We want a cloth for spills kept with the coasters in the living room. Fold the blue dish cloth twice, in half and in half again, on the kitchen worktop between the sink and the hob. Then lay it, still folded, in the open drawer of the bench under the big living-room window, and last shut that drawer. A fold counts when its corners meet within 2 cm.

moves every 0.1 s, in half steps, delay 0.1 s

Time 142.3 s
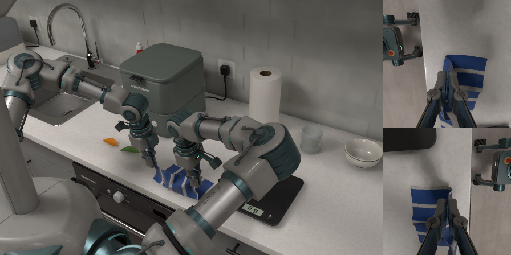C534 R493702468505600500441503419002e532626404 L458701493504600503559496581002e382621500

R518512520472502519500 L523510529472504519500
R518512520472502519500 L525514528472502519500
R516518522476502517500 L522520528474502519500
R516522522478502516500 L521522525477502515500
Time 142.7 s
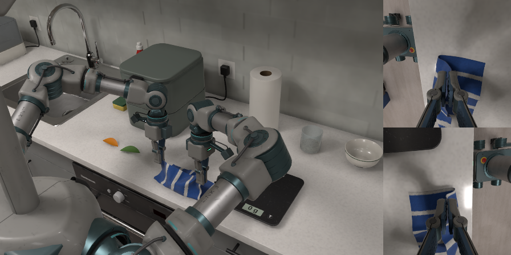C534 R497705473490597479441477423002e529635412 L463704500489598481559522578002e394631501

R515526521482502512500 L521526522482502512500e565550492
R514528518486502509500 L518528520486502509500e561542487
R511524513491500506500 L511524515490500507500e547540489
R507518507494500505500 L507518510494500505500
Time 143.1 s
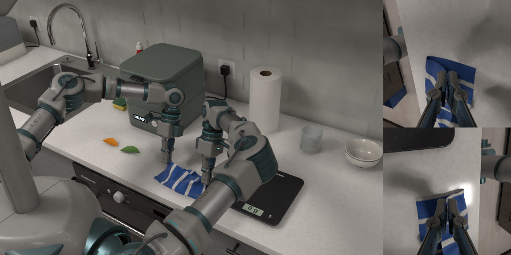C534 R500711478481592466443461428002e524644419 L468711506480592467557538573002e405640500

R500508503496500502500 L503508502
hold
R500496497
hold
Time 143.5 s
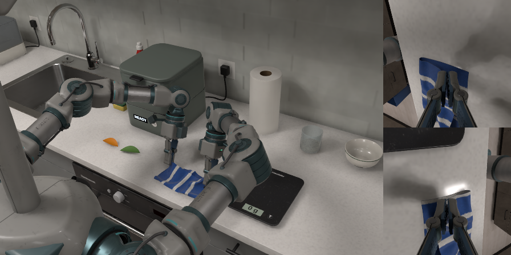C534 R501713479480591464443459429002e523646421 L469713507479591466557540572002e407642499

L498498499
hold
R500498497499500502500 L498500499499500502500
R501502498496500502500 L498502499498500503500
